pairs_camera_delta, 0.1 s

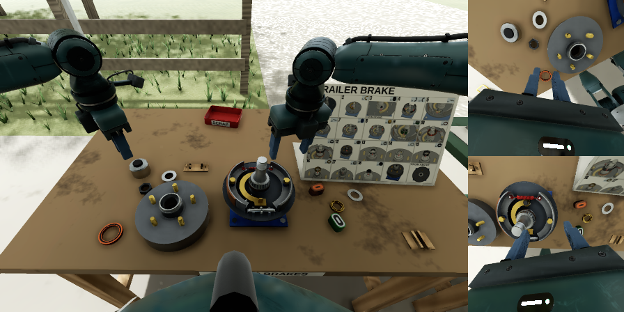R 130 -13 493, -1 67 74, 97 -18 18, 68. L -253 -14 477, 0 72 70, 66 52 -54, 25. Base. Head 0 44. Camera 1336, 0 -72 -70

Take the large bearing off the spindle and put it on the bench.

R: position x=-44 y=-2 z=-11 rotation rx=-2.5 ry=+0.3 rz=-0.4 | L: position x=+0 y=+0 z=+0 rotation rx=-0.1 ry=+0.1 rz=+0.1 | base forward=+0 left=+0 turn_left=+0.0
